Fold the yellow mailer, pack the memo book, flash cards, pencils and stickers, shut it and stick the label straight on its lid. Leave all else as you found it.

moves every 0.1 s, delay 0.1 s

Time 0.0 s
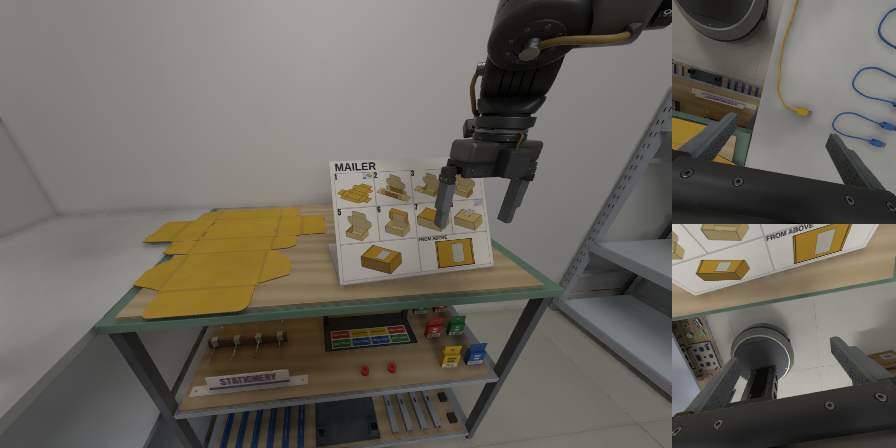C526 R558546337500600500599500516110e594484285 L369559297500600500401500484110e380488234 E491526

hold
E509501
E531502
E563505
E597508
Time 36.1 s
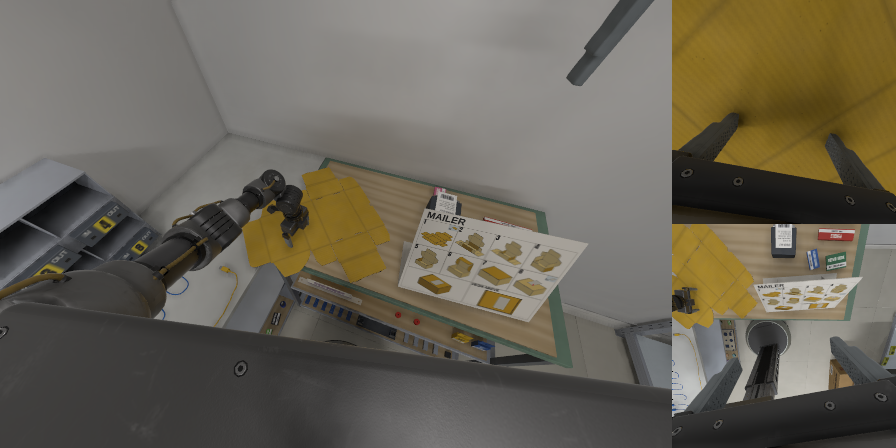C556 R585537320500600500599500488110e606474261 L463699368500600500548500587108e429614319 E507556

L500514489500506500500
hold
hold
hold
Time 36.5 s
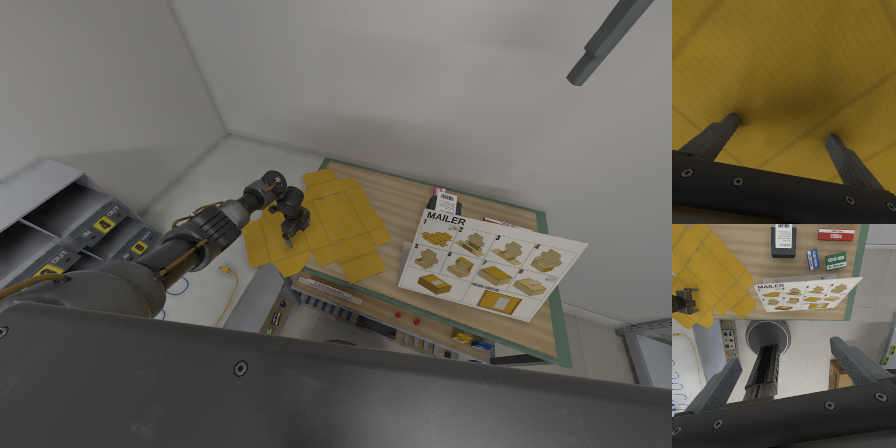C556 R585537320500600500599500488110e606474261 L464699367499600501552500585109e429615319 E507556

R489515509501499500494e501502504
R478530516502498500488
R469540521502497500500
R468540522503497500486e504515528
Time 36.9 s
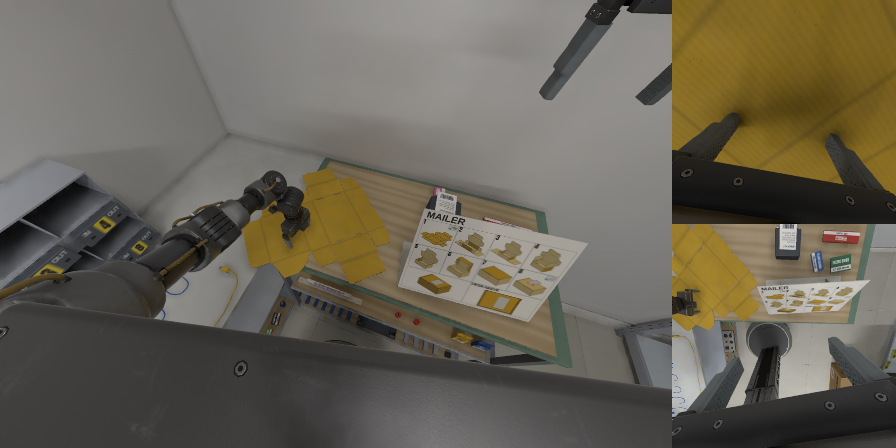C556 R579545325500600502600500491098e607477266 L464699367499600501552500585109e429615319 E507556

R467541522503497501500
R467540520503497501493e502521535
R467540520503497501500
R468539521503497501494
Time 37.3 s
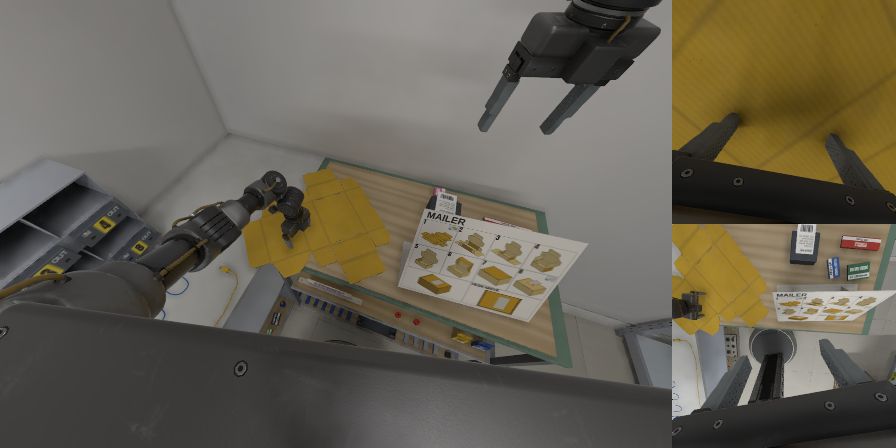C556 R566561332500600506600501495085e606484279 L464700367499600501552500585109e429615319 E507556

R468540521503497501500
R468540521503497500494
R468539521503497500500
R466539521503497500494
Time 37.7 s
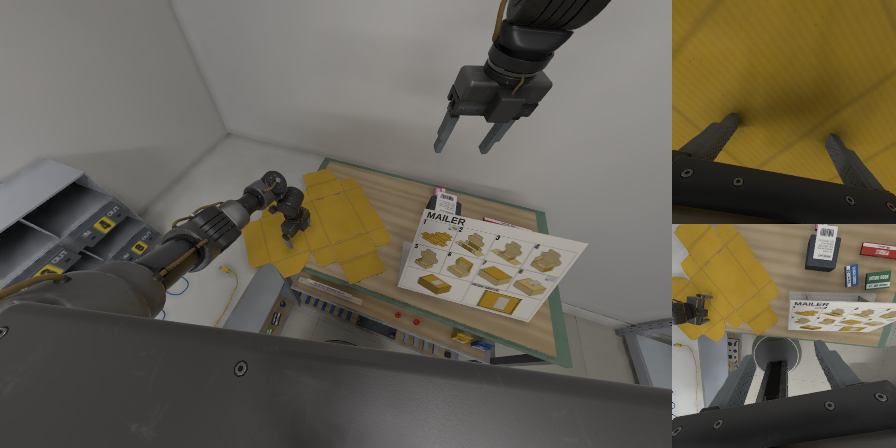C556 R555576339499600509600501498073e600491292 L464700367499600501552500585109e429615319 E507556

R466539521503497501500
R467540521503497501494
R468540522503497501500
R468540522503497500494
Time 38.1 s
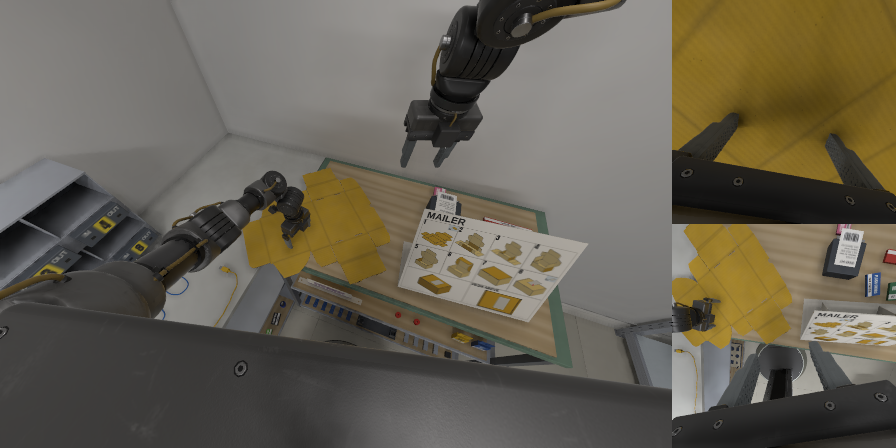C556 R542591347498599513600502502061e591500304 L464700367499600501552500585109e429615319 E507556

R468539521503497500500
R470539519503497500492e475532525
R477544518503497500500
R486548516504497501492
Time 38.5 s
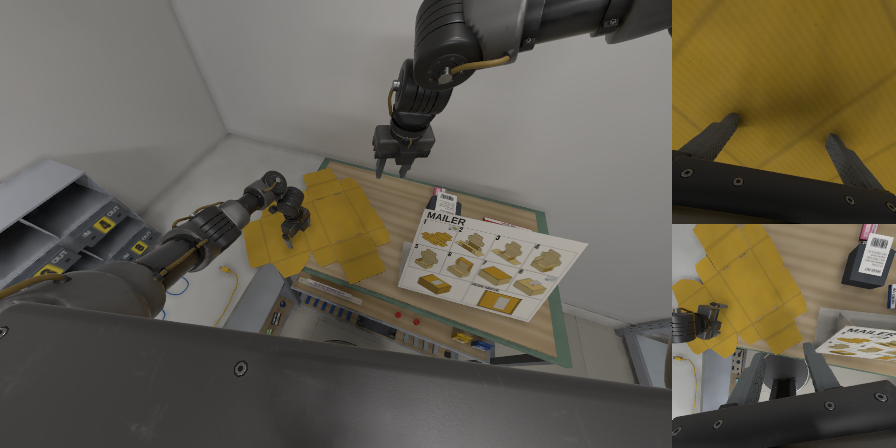C556 R531607354498599516600501506047e581513314 L464700367499600501552500585109e429615319 E507556

R491551516504496501500e496545519
R492553516504496500492
R492553516504496500500
R491552516504496500492e496550514
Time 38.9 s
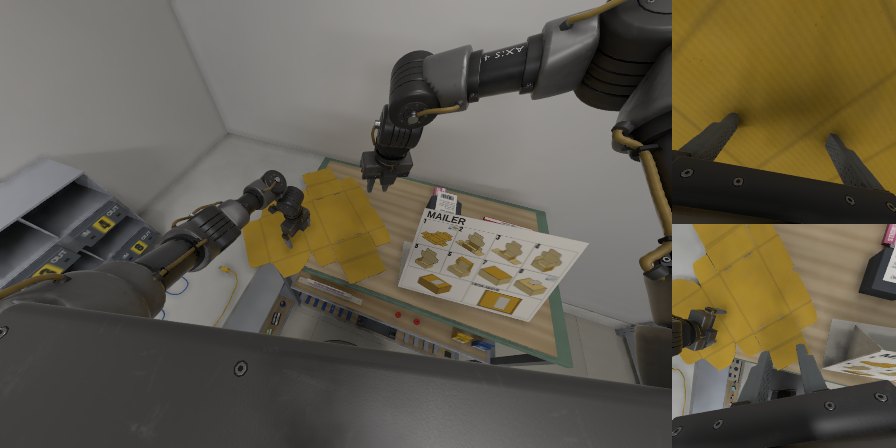C556 R527626359496598521599502511031e578529321 L463699367499600501552500585109e428615318 E507556

R492552516504496500500e500558512
R494552516504496500493
R495553515504496500500
R493552515504496500493
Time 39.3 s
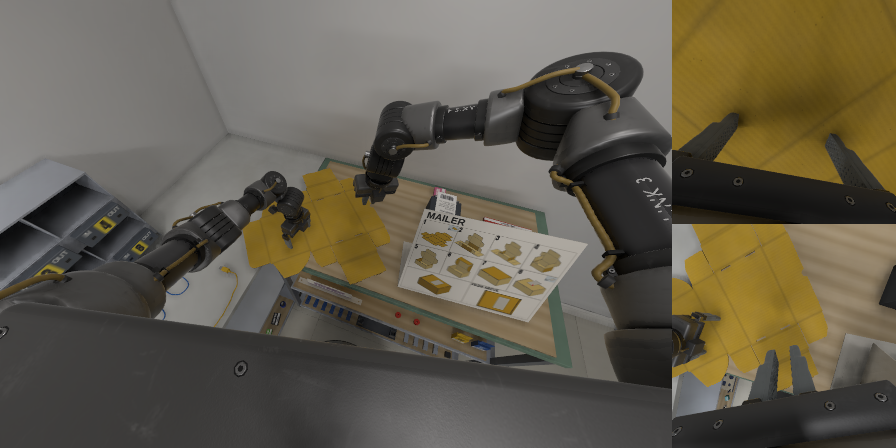C556 R525647365495597525599501517016e576550325 L463700367499600501552500585109e428615318 E507556

R491551515504497500500
R490552517504496500492
R490551517504496500500
R491551515504496500500
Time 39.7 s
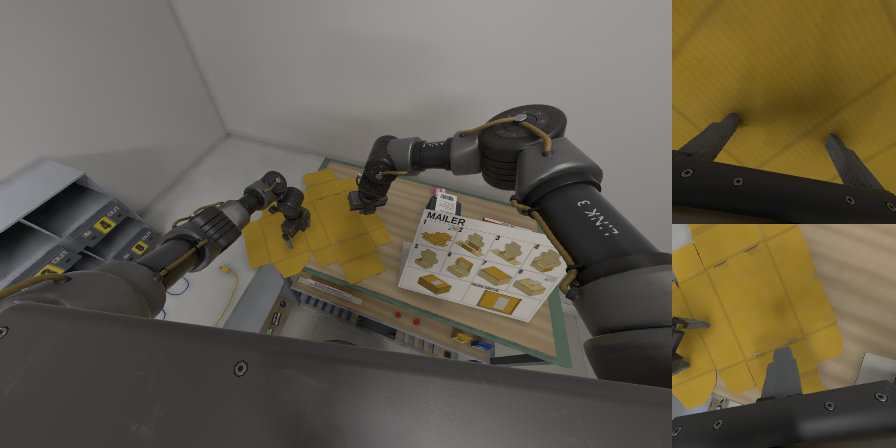C556 R521666370493595529598500522000e570566325 L464700367499600501552500585109e429615318 E507556

R495542512
R499533509e494532494
R501528508
R502528508
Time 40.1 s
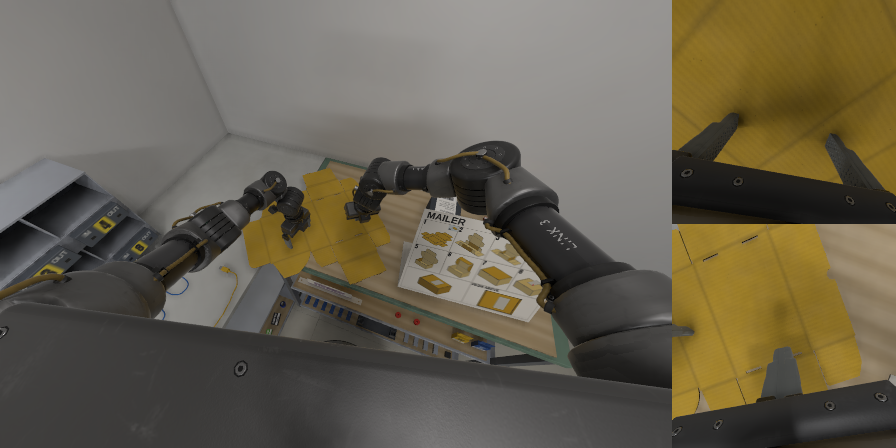C556 R520680374493595531597500523000e566578322 L464699367499600501552500585109e428615319 E507556

R502527509
R501527508
R501527507
R501525507
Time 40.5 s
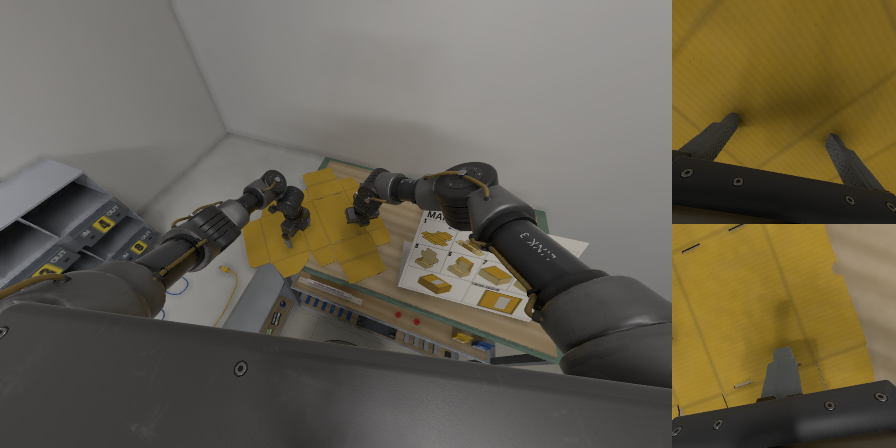C556 R521690376493595531597500524000e561587319 L464699367499600501552500585109e428615319 E507556

R501517505
hold
hold
R500501501
hold
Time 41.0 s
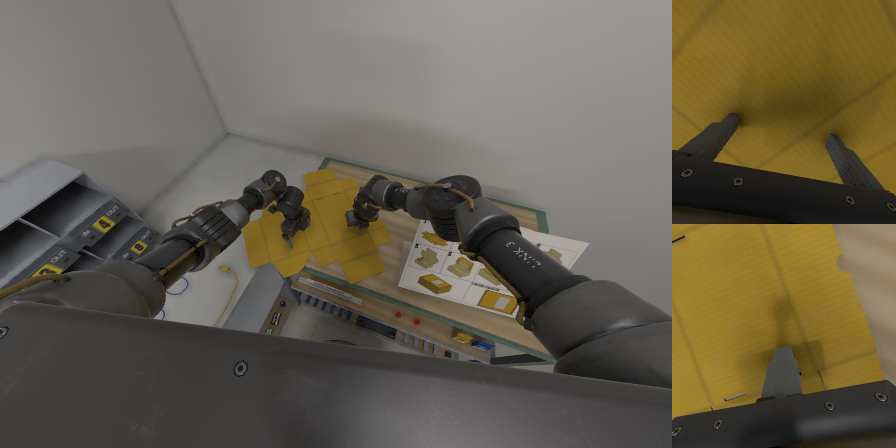C556 R521694377493595532597500523000e558591318 L464699367499600501552500585109e428615319 E507556

hold
hold
R499502502
R499503503
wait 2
